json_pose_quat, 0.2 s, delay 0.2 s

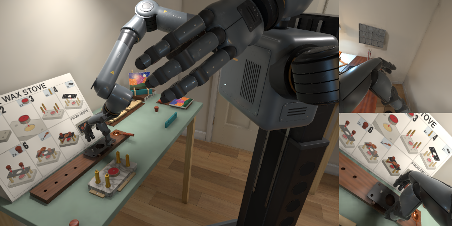R 550 -232 58, 0 0 -100, 75 -66 0, 68, tips 16 5 124, 27 89 125, 6 89 125, -13 40 66. L 426 263 485, 71 -34 -61, -47 -88 -5, 96, tips 17 13 122, 29 -106 123, 6 -107 125, -18 -107 121. Base. Camera 506 568 563, -25 -86 -45, -96 27 3
{"right": {"position": [0.550, -0.232, 0.058], "rotation": [0.002, -0.912, -0.410, 0.001], "gripper": 0.068, "thumb": [0.016, 0.005, 0.124], "index": [0.027, 0.089, 0.125], "middle": [0.006, 0.089, 0.125], "ring": [-0.013, 0.040, 0.066]}, "left": {"position": [0.426, 0.263, 0.485], "rotation": [0.083, 0.868, -0.229, 0.433], "gripper": 0.096, "thumb": [0.017, 0.013, 0.122], "index": [0.029, -0.106, 0.123], "middle": [0.006, -0.107, 0.125], "ring": [-0.018, -0.107, 0.121]}, "base": [0.000, 0.000, 0.000]}

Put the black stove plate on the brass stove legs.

{"right": {"position": [0.551, -0.232, 0.038], "rotation": [0.002, -0.911, -0.413, 0.000], "thumb": [0.017, 0.005, 0.124]}, "left": {"position": [0.427, 0.264, 0.485], "index": [0.029, -0.106, 0.124]}}
